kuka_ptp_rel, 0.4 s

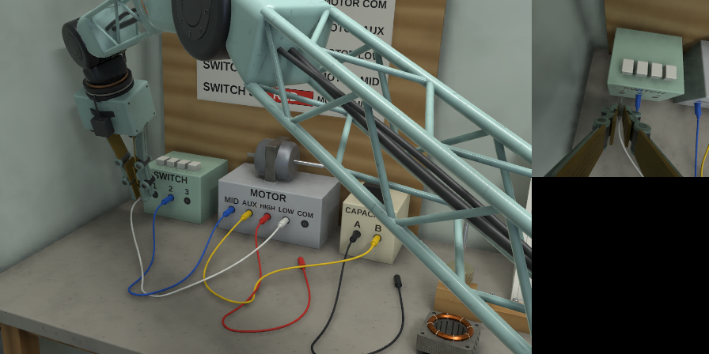R joints 32 65 42 -19 64 65, 932 -683 82, -1 -33 -94, -100 1 1, 11. Torso joints 9. Camera 235 325 545, 36 -87 -34, -92 -39 3

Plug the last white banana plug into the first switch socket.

PTP_REL {A1 0.16, A2 0.63, A3 -0.42, A4 -0.01, A5 -0.22, A6 -0.09}
GRIP(0.0)
